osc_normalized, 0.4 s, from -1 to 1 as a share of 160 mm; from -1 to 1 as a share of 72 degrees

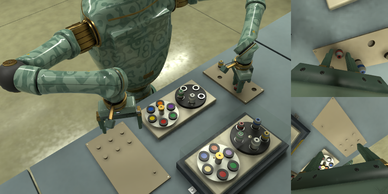R 431 -298 1042, 0 0 -100, -49 -87 0, 108. L 457 263 879, 0 0 -100, -87 50 0, 40. Camera 936 -494 1764, -58 34 -74, 58 81 -8

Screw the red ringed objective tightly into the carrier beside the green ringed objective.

[0.000, 0.000, 0.000, 0.000, 0.000, 0.000, -0.96, 0.004, 0.000, -0.003, 0.000, 0.000, 0.000, 0.54]
